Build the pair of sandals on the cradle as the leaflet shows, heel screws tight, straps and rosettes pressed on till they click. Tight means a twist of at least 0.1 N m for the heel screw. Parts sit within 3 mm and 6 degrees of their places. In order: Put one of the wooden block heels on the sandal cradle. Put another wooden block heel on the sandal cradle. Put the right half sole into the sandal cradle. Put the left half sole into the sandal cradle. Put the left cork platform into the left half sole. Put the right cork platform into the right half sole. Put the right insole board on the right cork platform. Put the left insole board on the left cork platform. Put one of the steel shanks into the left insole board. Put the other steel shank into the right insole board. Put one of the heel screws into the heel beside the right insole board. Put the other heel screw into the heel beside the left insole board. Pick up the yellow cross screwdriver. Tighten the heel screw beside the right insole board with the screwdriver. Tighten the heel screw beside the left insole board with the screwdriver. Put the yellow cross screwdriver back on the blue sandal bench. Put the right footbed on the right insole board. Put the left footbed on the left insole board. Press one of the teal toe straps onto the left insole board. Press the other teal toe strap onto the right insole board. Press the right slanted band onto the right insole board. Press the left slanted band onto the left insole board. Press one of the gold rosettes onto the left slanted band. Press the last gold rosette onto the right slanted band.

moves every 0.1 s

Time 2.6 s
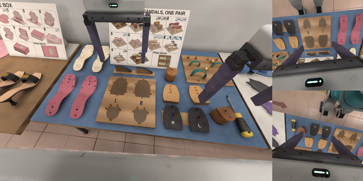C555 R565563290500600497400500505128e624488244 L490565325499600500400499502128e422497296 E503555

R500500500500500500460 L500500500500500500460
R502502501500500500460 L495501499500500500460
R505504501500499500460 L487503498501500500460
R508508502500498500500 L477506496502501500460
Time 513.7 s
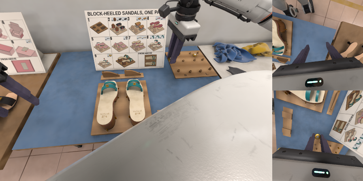C555 R542582352498600500478500597025e607533323 L410584287500600499413499451076e384515219 E469555

R457495480
R456496481500498500500e470493520
R455497482500498501500
R455498483500498501500
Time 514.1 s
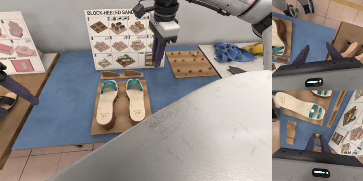C555 R523580343498600500475500597025e593529332 L410583287500600499413499451076e384515219 E469555

R454499484499497501500
R454500484500497500500
R455500485500498500500
R455500485500498501500
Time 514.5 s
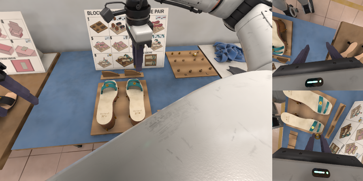C555 R503579336499600499471501596025e574528339 L410583287500600499413499451076e384515219 E469555

R455500484500497501500
R456499484500497501500
R456499484500498501500
R457504485500498501500
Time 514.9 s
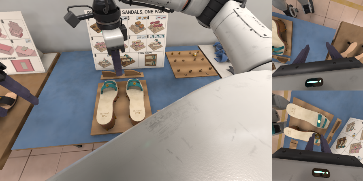C555 R484579329498600498468501595025e554527340 L410583287500600499413499451076e384515219 E469555

R461511486501498501500e463499497
R474520491
R488526496500499501500
R497525499
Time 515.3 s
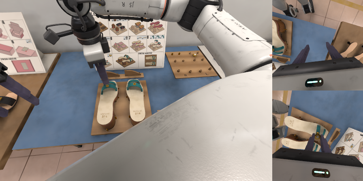C555 R472588324498600499466500594025e543530339 L410584287500600499413499451076e384515219 E469555

R499518500
R500509500
hold
hold
hold
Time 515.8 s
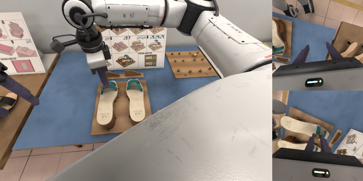C555 R472593324497600499465500594025e543532339 L410584287500600499413499451076e384515219 E469555

hold
R501501500
R501502501
R501503501
hold
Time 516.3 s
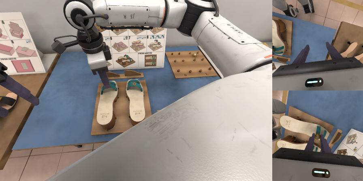C555 R472593324497600499466500594025e544532339 L410584287500600499413499451076e384515219 E469555

R500502500
R500501500
hold
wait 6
R500501500
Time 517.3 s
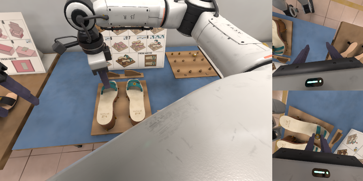C555 R472594324497600499466500594025e544533340 L410584287500600499413499451076e384515219 E469555

R500502499
R500503499
R500503500
R500503500
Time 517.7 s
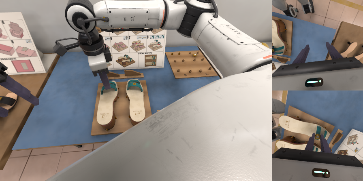C555 R472595324497600499465500594025e544533340 L410584287500600499413499451076e384515219 E469555

R500503500
R500503500
R500504500
R500505500
R500506500
R500508500
R500509500
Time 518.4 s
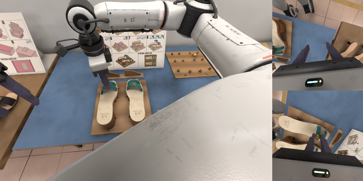C555 R472596325497600499466500594025e544534340 L410584287500600499413499451076e384515219 E469555

R500500500
hold
hold
hold
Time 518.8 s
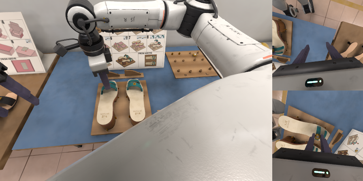C555 R472595324497600499466500594025e544534340 L410584287500600499413499451076e384515219 E469555

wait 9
R500499500
R500498500
hold
hold
hold
hold
hold
hold
R500500500
R500501500
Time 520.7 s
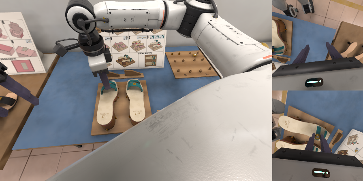C555 R472595324497600499466500594025e544533340 L410584287500600499413499451076e384515219 E469555

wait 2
R500500500
hold
R500500500500500500515
hold
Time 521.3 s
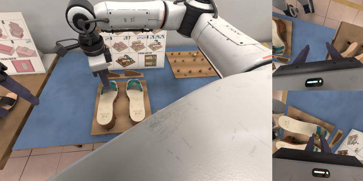C555 R472595324497600499466500594025e544534340 L410584287500600499413499451076e384515219 E469555

hold
hold
hold
hold
R500492500
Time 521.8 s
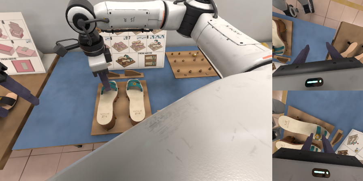C555 R472595324497600499466500594040e544534340 L410584287500600499413499451076e384515219 E469555

R501483500
R503473501500501500500
R508469503500502500500
R521474509500504500500
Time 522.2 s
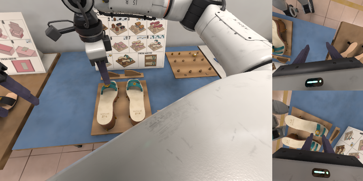C555 R475583325497600499468500595040e545529340 L410584287500600499413499451076e384515219 E469555

R534484514500507499500
R541493517500509499500
R543498517500510500500
R544501517500510500500
